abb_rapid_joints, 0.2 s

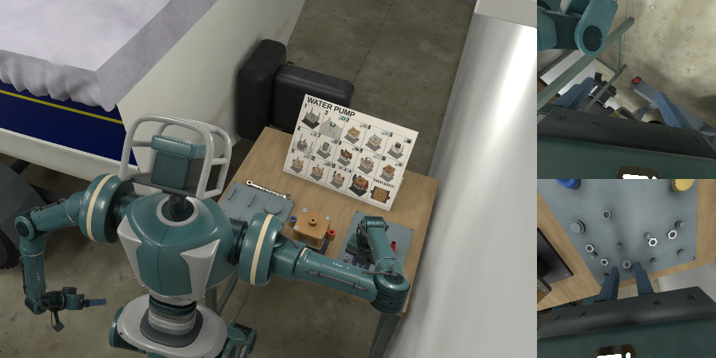R joints 73 99 -94 114 -96 70 29, 297 -479 850, 0 0 -100, -22 -98 0, 27. L joints 5 58 -119 64 -104 -66 -159, 82 390 557, 61 -46 -64, 18 87 -46, 110. Torso joints 379. Base. Camera -761 -391 2283, 67 15 -72, 27 -96 6
T_ROB_R: MoveAbsJ [73.2,99.4,-94.0,114.5,-96.2,70.0,28.6], vmax, fine, tool0;
T_ROB_R: g_MoveTo 26.8;
T_ROB_L: MoveAbsJ [5.5,57.8,-119.4,64.2,-103.6,-65.9,-159.5], vmax, fine, tool0;
T_ROB_L: g_MoveTo 110.0;
Set_torso [378.8];
Set_base [0.0,0.0,0.0];

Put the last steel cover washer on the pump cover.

T_ROB_R: MoveAbsJ [71.6,98.2,-95.5,113.4,-97.3,67.1,27.0], vmax, fine, tool0;
